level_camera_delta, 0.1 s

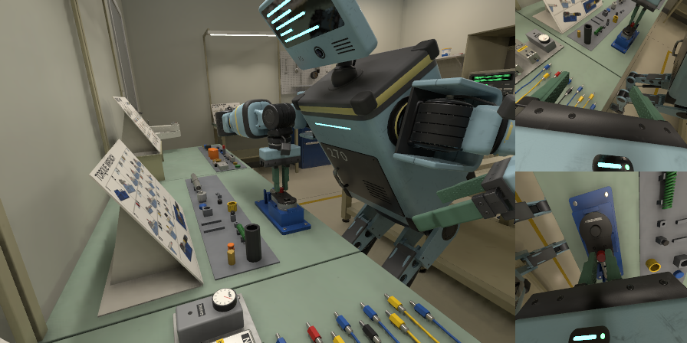R 55 271 740, 0 100 1, -94 0 -33, 16. L 253 173 352, -57 58 59, 72 0 69, 110. Base. Camera 368, -2 28 96, 100 6 0

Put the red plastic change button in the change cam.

R499503500500500500484 L500500500 B500500500
